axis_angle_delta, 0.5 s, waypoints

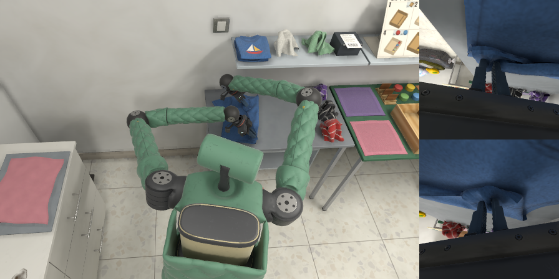R 857 -72 764, 2 -61 -79, 87 40 -29, 11. L 624 -131 763, 2 -67 -74, 100 4 -1, 11. Base. Camera -488 7 2120, 61 6 -79, 14 -99 3

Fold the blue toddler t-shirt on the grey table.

right position: 0.0 1.1 0.7; rotation: -0.61 0.79 0.08 0.2; gripper: 3.6
left position: 0.0 0.9 0.8; rotation: 0.62 -0.78 -0.03 0.3; gripper: 3.6
base: 0.0 0.0 0.0
